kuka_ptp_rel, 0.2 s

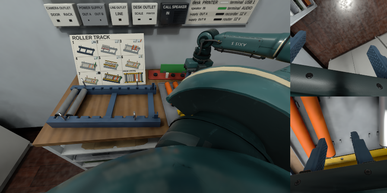R joints 72 124 -79 113 -82 82 36, 193 -568 105, 1 0 -100, -72 -70 -1, 43. L joints -25 131 31 98 126 -84 26, 433 341 257, 0 0 -100, 0 100 0, 110. Torso joints 325. Base. Head -50 45. Camera 82 -62 454, 46 -53 -71, -76 -65 0

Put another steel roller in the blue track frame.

R: PTP_REL {A1 1.07, A2 3.48, A3 -2.58, A4 -6.36, A5 0.74, A6 -0.15, A7 -10.34}
